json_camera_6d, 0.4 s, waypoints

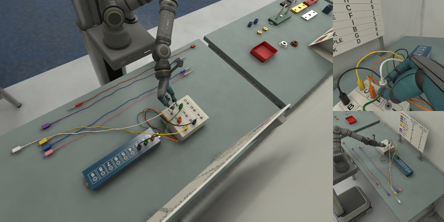R 28 -22 714, 56 75 36, -60 66 -45, 2, tips 12 29 104, 14 50 105, 6 38 53. Base. Camera 747, 10 -48 -87
{"arm": {"position": [0.028, -0.022, 0.714], "rotation": [0.575, -0.043, -0.817, -0.596, 0.663, -0.454], "gripper": 0.002, "thumb": [0.012, 0.029, 0.104], "index": [0.014, 0.050, 0.105], "middle": [0.006, 0.038, 0.053]}, "base": [0.000, 0.000, 0.000]}

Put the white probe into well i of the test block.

{"arm": {"position": [0.028, -0.021, 0.717], "rotation": [0.574, -0.046, -0.818, -0.596, 0.661, -0.456], "gripper": 0.000, "thumb": [0.013, 0.035, 0.102], "index": [0.015, 0.044, 0.103], "middle": [0.006, 0.038, 0.053]}, "base": [0.000, 0.000, 0.000]}
